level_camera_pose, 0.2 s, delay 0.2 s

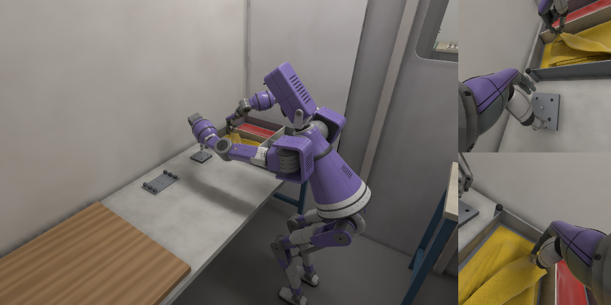R -5 856 1671, 0 100 0, -75 1 67, 0, tips 16 41 123, 17 54 124, 7 45 63, -10 43 56. L -182 856 1490, 0 99 -10, -1 -10 -99, 70, tips 15 -4 125, 21 -89 125, 4 -89 125, -13 -90 122. Base. Camera 1760, -1 52 85, 100 2 0
R499714668500600500425501567000t500500500i500500500m500500500r500500500 L455714623500599490499490401070t500500500i500500500m500500500r500500500 B500500500

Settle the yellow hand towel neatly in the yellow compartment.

R494717665501600499424501565000t501509496i502491496m500499500
